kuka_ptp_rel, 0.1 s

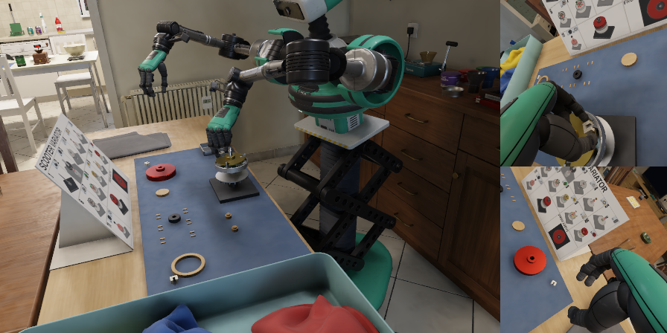R joints 140 89 -108 111 96 -72 3, 489 -372 263, -1 0 -100, 94 34 -1, 38, tips 15 20 124, 24 73 125, 6 74 125, -10 40 66, -21 39 60. L joints 118 14 -104 115 69 -93 119, 436 -32 131, -3 2 -100, -95 -31 2, 11, tips 16 -29 124, 15 -65 126, 7 -45 63, -10 -43 56, -22 -42 51. Torso joints 177. Base. Camera 913 922 572, -47 -78 -43, -84 54 -6

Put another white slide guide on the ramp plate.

R: GRIP(37.8)
L: PTP_REL {A1 0.06, A2 0.01, A3 0.10, A4 -0.03, A5 0.09, A6 -0.06, A7 -0.07}
